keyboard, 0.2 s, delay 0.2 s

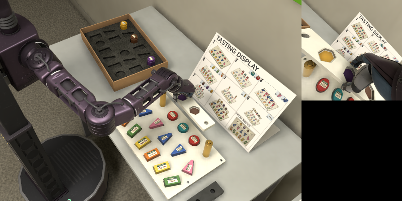R 127 962 785, 0 100 0, 84 0 55, 50, tips 13 9 105, 19 71 105, 5 71 106, -8 36 47, -18 35 43. Base. Camera 1119, 0 78 62, 100 0 0

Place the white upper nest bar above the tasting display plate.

> d3 f8 s14 x14 thumb 0 1 0
